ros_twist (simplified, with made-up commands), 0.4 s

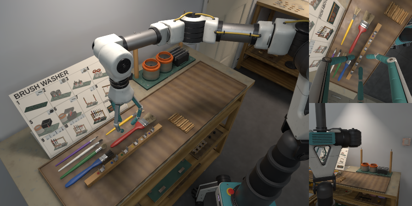R 645 -45 174, 0 0 -100, -71 70 0, 44, tips 0 -28 199, 25 14 200, -25 14 199. Base. Camera 532 499 851, 0 -70 -72, -100 -2 2

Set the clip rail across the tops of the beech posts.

twist: {linear: {x: 0.002, y: 0.024, z: -0.013}, angular: {x: 0.00, y: 0.00, z: 0.00}}
gripper: {position: 0.044}
thumb: {thumb_x: 0.000, thumb_y: 0.000, thumb_z: 0.000}
index: {index_x: 0.000, index_y: 0.000, index_z: 0.000}
middle: {middle_x: 0.000, middle_y: 0.000, middle_z: 0.000}
cmd_vel: {linear: {x: 0.000, y: 0.000}, angular: {z: 0.000}}
